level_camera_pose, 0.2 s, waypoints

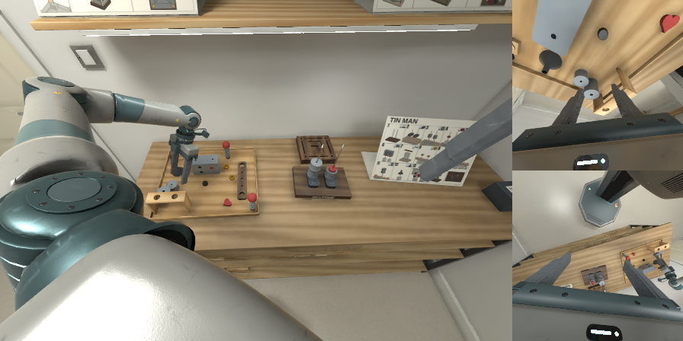R 297 222 145, -18 98 9, -92 -19 35, 128. L -325 671 512, -32 88 -35, 73 -1 -68, 67. Base. Head 36 51. Camera 1582, 0 78 63, 100 0 0
R574556286482598509408481535128 L419668378468588465573499432067 B500500500 E500500

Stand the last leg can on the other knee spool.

L407675380471588463580500440067
